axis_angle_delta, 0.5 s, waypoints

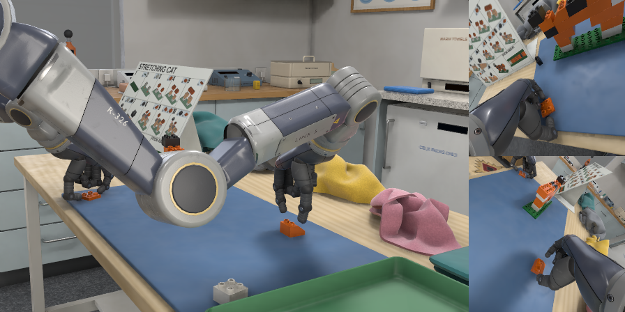R 577 -130 52, 0 0 -100, 3 100 0, 25, tips 15 19 125, 15 75 126, 7 43 75, -10 40 66, -21 39 59. L 324 233 7, 0 0 -100, -90 -44 -1, 27, tips 16 -18 106, 16 -76 108, 6 -44 74, -10 -40 66, -21 -39 60. Base. Camera 44 -829 338, 50 84 -22, 86 -51 2

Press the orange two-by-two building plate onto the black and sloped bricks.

right position: 0.0 0.0 0.0; thumb: 0.0 0.0 0.0; index: -0.1 0.0 0.0; middle: 0.0 0.0 0.0; little: 0.0 0.0 0.0
left position: 0.0 0.0 -0.4; rotation: -0.24 -0.14 -0.96 0.1; gripper: 2.7; thumb: 0.0 0.0 0.0; index: 0.0 -0.1 0.0; middle: -0.1 0.0 0.0; ring: -0.1 0.0 0.0; little: -0.1 0.0 0.0
base: 0.0 0.0 0.0
